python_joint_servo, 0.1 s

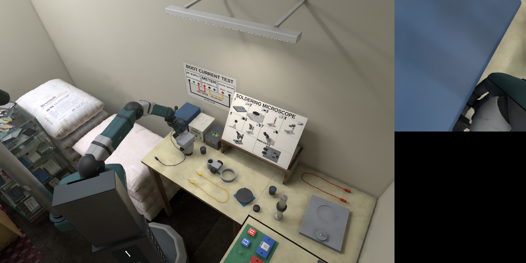R joints 43 76 62 32 109, 571 -432 852, 63 19 -75, -62 -45 -64, 2, tips 17 34 106, 19 57 108, 7 45 63. Torso joints 787. Base. Camera -743 -348 2156, 68 -13 -72, -27 -96 -9
arm.servo_j([0.742, 1.323, 1.089, 0.554, 1.908])
arm.gripper.move(0.002)
arm.move_thumb(0.017, 0.034, 0.106)
arm.move_index(0.019, 0.057, 0.108)
arm.move_middle(0.007, 0.045, 0.063)
torso.move(0.787)
base.move(0.000, 0.000, 0.000)

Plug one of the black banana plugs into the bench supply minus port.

arm.servo_j([0.742, 1.327, 1.076, 0.561, 1.907])
arm.gripper.move(0.000)
arm.move_thumb(0.019, 0.053, 0.095)
arm.move_index(0.023, 0.038, 0.094)
